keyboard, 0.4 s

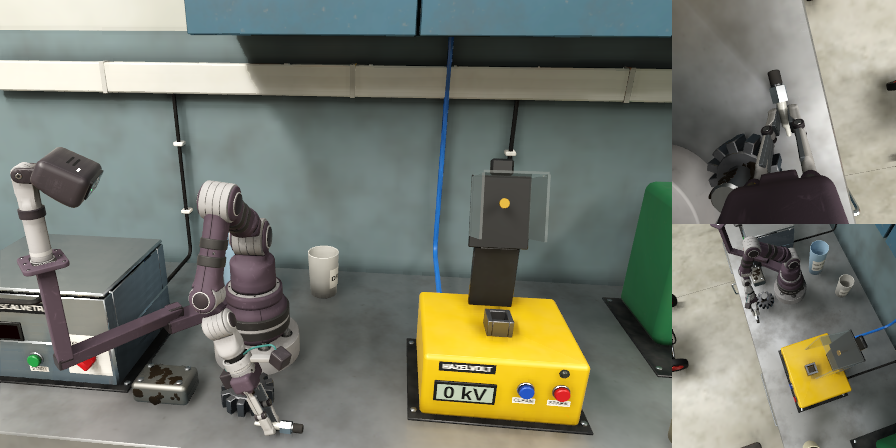R -108 615 681, 37 93 -7, -15 -1 -99, 11. Camera 1534, 0 37 93, 100 0 0

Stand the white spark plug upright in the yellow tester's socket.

> d4 r6 s2 q1 x11
